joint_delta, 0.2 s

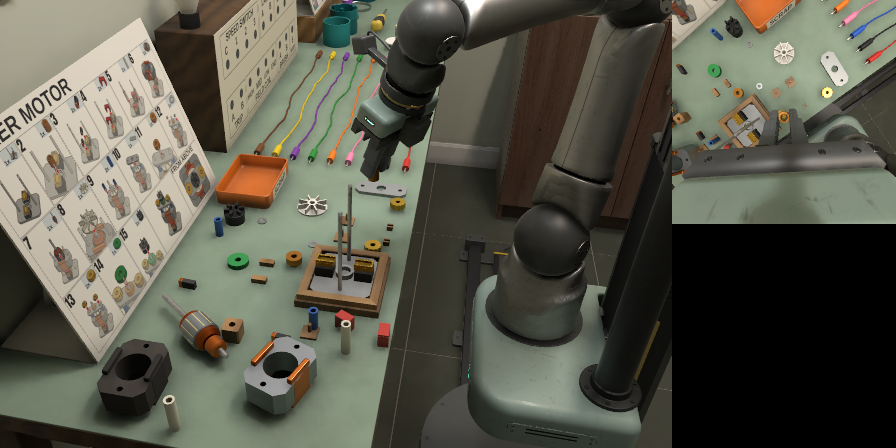R joints -55 -23 -15 117 -25 80 76, 317 99 142, 29 -18 -94, -53 -85 0, 14. Torso joints 250. Camera 210 873 597, 17 -80 -58, -98 -20 0

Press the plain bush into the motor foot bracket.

R461526499435521500388496
